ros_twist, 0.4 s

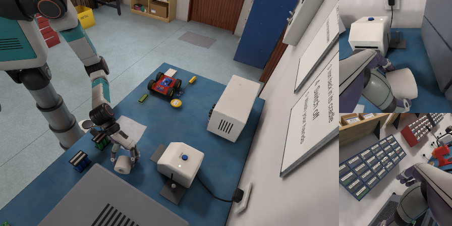R 477 6 454, 46 87 -17, 89 -45 13, 93, tips 15 -10 122, 21 103 119, 4 105 123, -13 105 119, -28 101 98. L 428 339 36, 54 -21 -82, -36 -93 0, 58, tips 17 -8 123, 21 -81 123, 3 -81 123, -13 -79 119, -27 -77 107. Camera 794 398 740, -63 20 -75, 26 97 5

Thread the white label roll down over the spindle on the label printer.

right_twist: {linear: {x: 0.000, y: 0.000, z: 0.000}, angular: {x: 0.00, y: 0.00, z: 0.00}}
right_gripper: {position: 0.093}
right_thumb: {thumb_x: 0.000, thumb_y: 0.000, thumb_z: 0.000}
right_index: {index_x: 0.000, index_y: 0.000, index_z: 0.000}
right_middle: {middle_x: 0.000, middle_y: 0.000, middle_z: 0.000}
right_ring: {ring_x: 0.000, ring_y: 0.000, ring_z: 0.000}
right_little: {little_x: 0.000, little_y: 0.000, little_z: 0.000}
left_twist: {linear: {x: 0.008, y: 0.006, z: 0.061}, angular: {x: 0.07, y: 0.07, z: -0.04}}
left_gripper: {position: 0.043}
left_thumb: {thumb_x: 0.000, thumb_y: 0.000, thumb_z: 0.000}
left_index: {index_x: 0.000, index_y: 0.000, index_z: 0.000}
left_middle: {middle_x: 0.000, middle_y: 0.000, middle_z: 0.000}
left_ring: {ring_x: 0.000, ring_y: 0.000, ring_z: 0.000}
left_little: {little_x: 0.000, little_y: 0.000, little_z: 0.000}
